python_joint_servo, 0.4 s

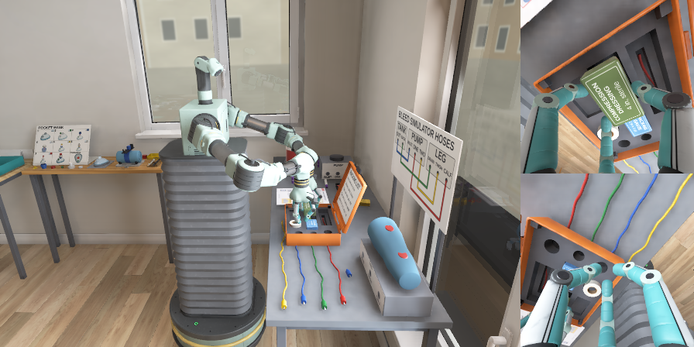R joints 69 57 -83 110 -136 101 22, 446 -306 138, 0 0 -100, -100 -1 0, 21, tips 0 -18 147, 16 9 147, -16 10 147. L joints 71 -2 -92 73 -139 100 45, 485 -85 90, 0 0 -100, 100 1 0, 66, tips 0 47 147, 32 -20 146, -32 -21 146. Torso joints 445. Base. Camera 360 -1591 828, -6 93 -35, 100 5 -3
right.servo_j([1.212, 0.992, -1.454, 1.917, -2.368, 1.760, 0.378])
right.gripper.move(0.021)
right.move_thumb(0.000, -0.018, 0.147)
right.move_index(0.016, 0.009, 0.147)
right.move_middle(-0.016, 0.010, 0.147)
left.servo_j([1.240, -0.026, -1.603, 1.269, -2.419, 1.746, 0.789])
left.gripper.move(0.066)
left.move_thumb(0.000, 0.047, 0.147)
left.move_index(0.032, -0.020, 0.146)
left.move_middle(-0.032, -0.021, 0.146)
torso.move(0.445)
base.move(0.000, 0.000, 0.000)

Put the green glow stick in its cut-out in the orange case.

right.servo_j([1.212, 0.993, -1.454, 1.917, -2.367, 1.758, 0.377])
left.servo_j([1.236, -0.027, -1.603, 1.268, -2.423, 1.739, 0.792])
left.gripper.move(0.051)
left.move_thumb(0.000, 0.036, 0.146)
left.move_index(0.032, -0.014, 0.145)
left.move_middle(-0.031, -0.013, 0.145)
